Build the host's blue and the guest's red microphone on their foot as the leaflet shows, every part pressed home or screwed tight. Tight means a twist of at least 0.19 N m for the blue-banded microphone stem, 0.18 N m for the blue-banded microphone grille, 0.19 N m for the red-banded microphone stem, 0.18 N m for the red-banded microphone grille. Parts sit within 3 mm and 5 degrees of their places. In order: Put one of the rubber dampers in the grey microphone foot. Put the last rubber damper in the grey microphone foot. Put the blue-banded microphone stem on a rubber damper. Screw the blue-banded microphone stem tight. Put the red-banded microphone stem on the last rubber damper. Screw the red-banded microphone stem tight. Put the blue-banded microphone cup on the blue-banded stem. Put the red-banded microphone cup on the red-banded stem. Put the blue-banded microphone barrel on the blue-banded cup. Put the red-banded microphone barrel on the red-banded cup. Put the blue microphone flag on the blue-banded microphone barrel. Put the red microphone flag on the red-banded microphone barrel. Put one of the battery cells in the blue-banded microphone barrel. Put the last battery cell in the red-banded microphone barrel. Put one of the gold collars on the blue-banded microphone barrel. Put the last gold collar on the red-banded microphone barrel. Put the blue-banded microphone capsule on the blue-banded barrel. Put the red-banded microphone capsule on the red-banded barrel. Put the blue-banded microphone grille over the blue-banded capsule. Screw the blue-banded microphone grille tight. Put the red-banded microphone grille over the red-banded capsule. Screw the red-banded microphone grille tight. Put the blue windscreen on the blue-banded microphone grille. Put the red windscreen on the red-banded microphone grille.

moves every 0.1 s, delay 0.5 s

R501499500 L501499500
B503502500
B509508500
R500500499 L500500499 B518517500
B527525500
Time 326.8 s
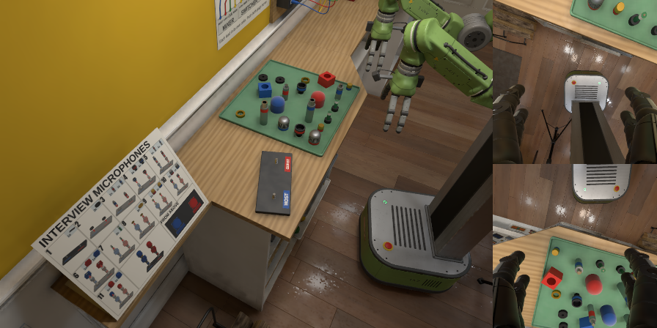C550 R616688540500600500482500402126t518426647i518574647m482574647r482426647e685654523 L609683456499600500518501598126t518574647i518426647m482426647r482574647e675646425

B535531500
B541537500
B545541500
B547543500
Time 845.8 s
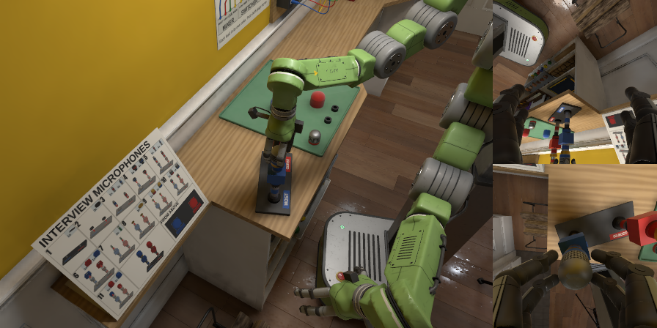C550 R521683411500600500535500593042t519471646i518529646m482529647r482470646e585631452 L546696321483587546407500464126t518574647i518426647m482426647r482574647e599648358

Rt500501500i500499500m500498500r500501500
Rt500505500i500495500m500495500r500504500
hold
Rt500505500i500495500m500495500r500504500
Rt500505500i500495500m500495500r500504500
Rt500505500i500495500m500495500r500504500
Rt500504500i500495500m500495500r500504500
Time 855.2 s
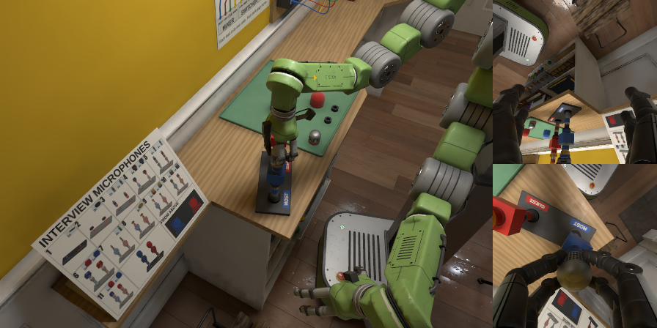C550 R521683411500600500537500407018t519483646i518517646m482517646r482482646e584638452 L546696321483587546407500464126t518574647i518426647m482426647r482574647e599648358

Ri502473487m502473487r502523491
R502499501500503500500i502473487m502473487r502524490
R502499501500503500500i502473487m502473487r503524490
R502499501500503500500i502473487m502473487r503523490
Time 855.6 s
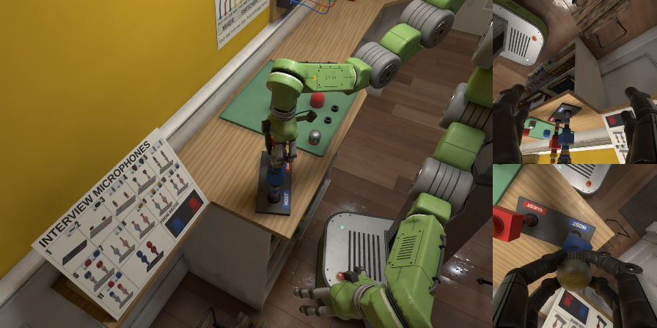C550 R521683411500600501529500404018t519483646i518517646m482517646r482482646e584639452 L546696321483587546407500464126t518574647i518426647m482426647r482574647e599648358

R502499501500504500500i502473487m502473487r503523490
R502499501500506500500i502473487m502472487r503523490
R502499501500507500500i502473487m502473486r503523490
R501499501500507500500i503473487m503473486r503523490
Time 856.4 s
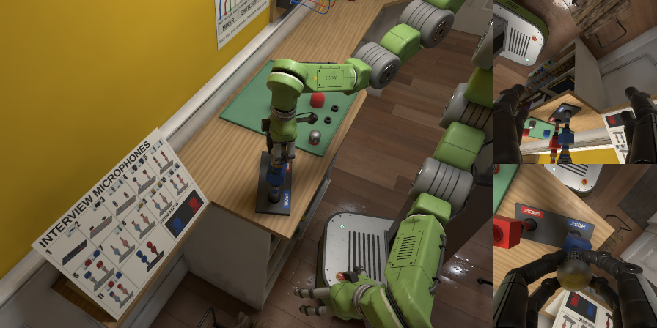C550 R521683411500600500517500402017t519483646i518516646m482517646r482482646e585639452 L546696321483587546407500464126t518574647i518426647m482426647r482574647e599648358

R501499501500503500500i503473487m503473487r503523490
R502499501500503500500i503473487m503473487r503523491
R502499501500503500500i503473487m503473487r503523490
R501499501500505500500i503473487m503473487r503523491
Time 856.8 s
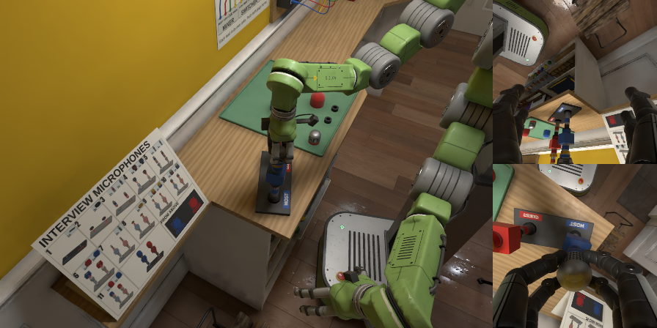C550 R521683410500600500511500401017t519483646i518517646m482516646r482482646e585639452 L546696321483587546407500464126t518574647i518426647m482426647r482574647e599648358

R501499501500507500500i503473487m503473487r503523491
R502499501500508500500i503473487m503473487r503523491
R502499501499506500500i503473487m503473487r503523490
R501499501499504500500i503473487m503472487r503523490
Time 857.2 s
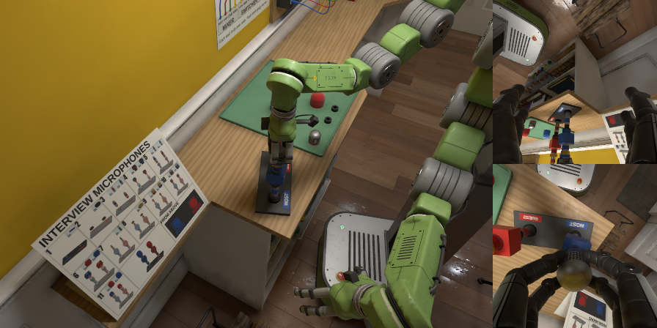C550 R521683410500600500507500400018t519483646i518516646m482517646r482482646e584639452 L546696321483587546407500464126t518574647i518426647m482426647r482574647e599648358

R501499501500503500500i503473487m503473487r503523490
R502499501500503500500i503473487m503472486r503523490
R502500501500503500500i503473487m503472486r503523490
R501500501500503500500i503473487m503472486r503523490
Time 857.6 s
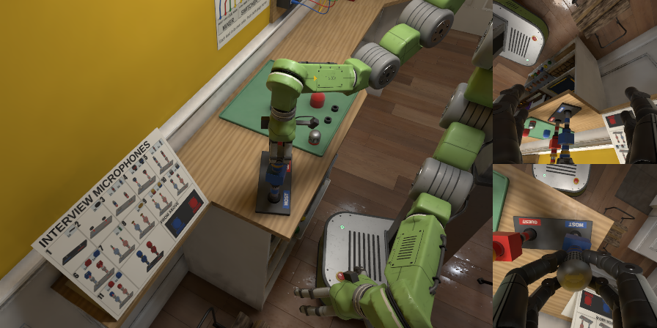C550 R521683410500600500498500400018t519483646i518516646m482517646r482482646e584639452 L546696321483587546407500464126t518574647i518426647m482426647r482574647e599648358

R502499501500504500500i503473487m503472486r503523490
R502499501500505500500i503473487m503472486r503523490
R501500501500507500500i503473487m503472486r503523490
R502499501499508500500i503473487m503472486r503523490
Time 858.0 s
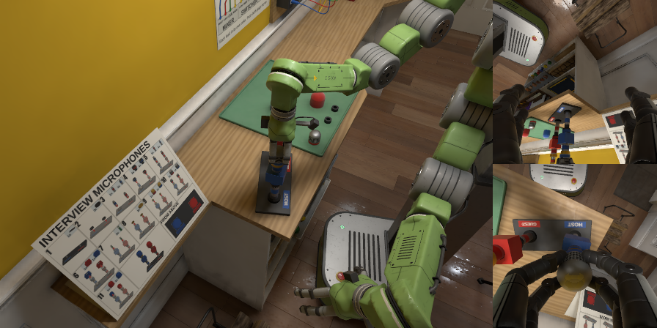C550 R521683410500600500493500400018t519483646i518517646m482517646r482482646e584639452 L546696321483587546407500464126t518574647i518426647m482426647r482574647e599648358

R502499501499506500500i503473487m503472486r503523490
R502500501500504500500i503473487m503472486r503523490
R502500501500503500500i503473487m503472486r503523490
R502499501500503500500i503473488m503472487r503523491
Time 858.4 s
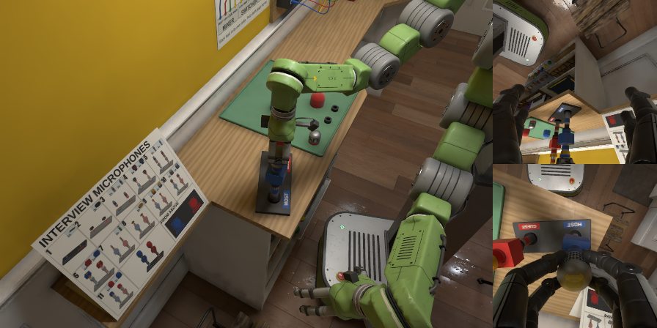C550 R521683410500600500486501401018t519483646i518516645m482517646r482482646e584639451 L546696321483587546407500464126t518574647i518426647m482426647r482574647e599648358

R501499501500503500500i503473488m503472487r503523491
R501500501500503500500i503473487m503472486r503523490
R502500501500504500500i503473487m503472487r503523491
R502499501500505500500i503473487m503472487r503523491
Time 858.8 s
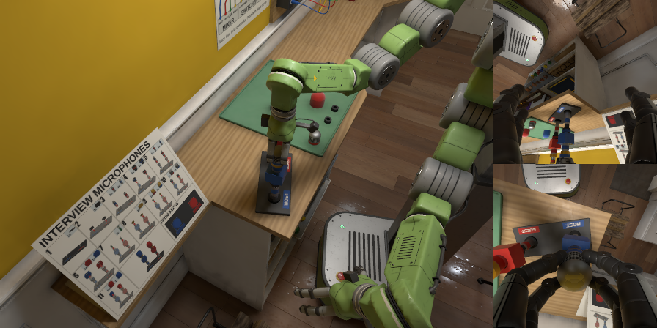C550 R521683410500600500480500402017t519483646i518516646m482517646r482482646e584640452 L546696321483587546407500464126t518574647i518426647m482426647r482574647e599648358

R501499501499507500500i503473487m503472487r503523491
R501499501499508500500i503473487m503472486r503523490
R502499501500507500500i503473487m503472486r503523490
Ri503473487m503472486r503523490
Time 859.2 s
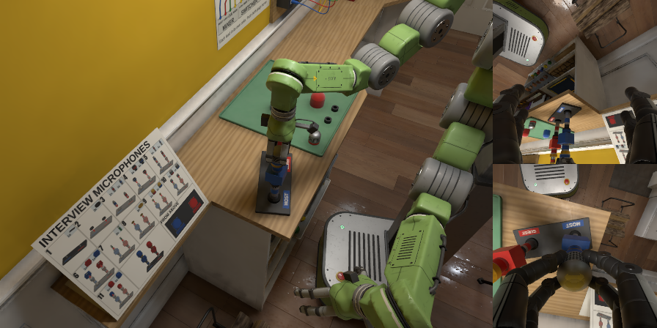C550 R521683410500600500476500403017t519483646i518516646m482517646r482482646e584640451 L546696321483587546407500464126t518574647i518426647m482426647r482574647e599648358

R502500501500503500500i503473487m503472487r503523491
R502500501500503500500i503473487m503472487r503523491
R502500501500503500500i503473487m503472487r503523491
R501500501500503500500i503473487m503472486r503523490
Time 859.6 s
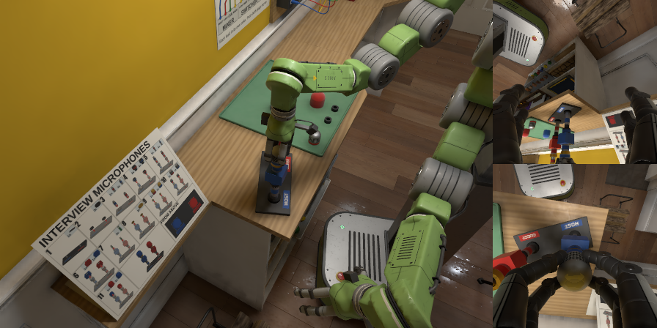C550 R521683410500600500466500406017t519483646i518516646m482517646r482483646e584640452 L546696321483587546407500464126t518574647i518426647m482426647r482574647e599648358

R501500501500504500500i503473487m503472486r503523490
R502500501500505500500i503473487m503472486r503523490
R502499501499507500500i503473487m503472486r503523490
R502499501499507500500i503473487m503472486r503523490
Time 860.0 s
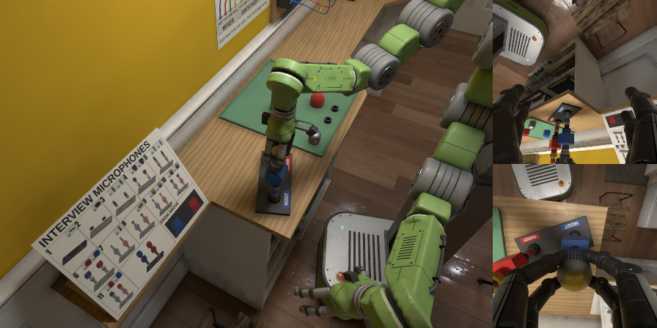C550 R521683410500600500463500407017t519483646i518516646m482517646r482482646e584640451 L546696321483587546407500464126t518574647i518426647m482426647r482574647e599648358

R502500501500506500500i503473487m503472486r503522490
R502499501500505500500i503473487m503472486r503522491
R502499501500504500500i503473487m503472486r503522491
R502500501500503500500i503473487m503472486r503522491
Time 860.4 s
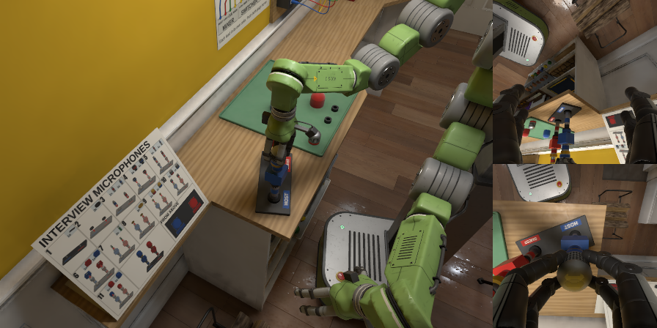C550 R521683410500600500456500410017t519483646i518516646m482517646r482483646e584640451 L546696321483587546407500464126t518574647i518426647m482426647r482574647e599648358

R502499501500502500500i503473487m503472486r503522491
R502499501500503500500i503473487m503472486r503522491
Ri503473487m503472486r503522491
R502499501500503500500i503473487m503472486r503522491
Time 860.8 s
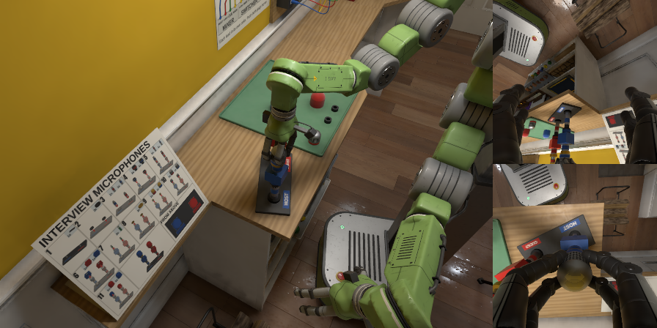C550 R521683410500600500450500413017t519483646i518516646m482517646r482483646e584640451 L546696321483587546407500464126t518574647i518426647m482426647r482574647e599648358

R502499501499503500500i503473487m503472486r503522491
R502499501499503500500i503473487m503472486r503522491
R502499501500503500500i503473487m503472486r503522491
Ri503473487m503472486r503522491
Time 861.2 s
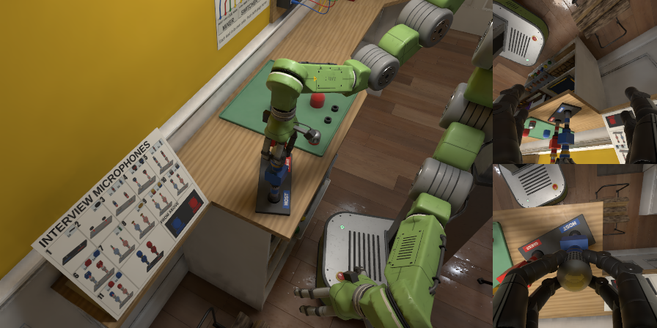C550 R521683410500600500448501415017t519483646i518516646m482517646r482483646e584640451 L546696321483587546407501464126t518574647i518426647m482426647r482574647e599648358

R502499501500503500500i503473487m503472486r503522491
R502499501500506500500i503473487m503472486r503522491
R502499501500507500500i503473487m503472486r503522491
R502499501500507500500i503473487m503472486r503522491
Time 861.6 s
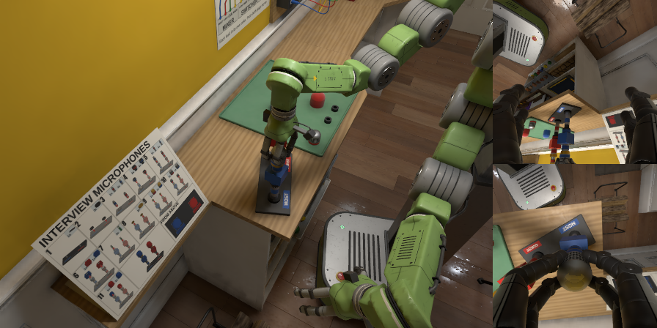C550 R521683410500600500444500417017t519483646i518516646m482517646r482483646e584640451 L546696321483587546407500464126t518574647i518426647m482426647r482574647e599648358

R502499501500507500500i503473487m503472486r503522491
R502499501500505500500i503473487m503472486r503522491
R502499501499503500500i503473487m503472486r503522491
R502499501499503500500i503473487m503472486r503522491
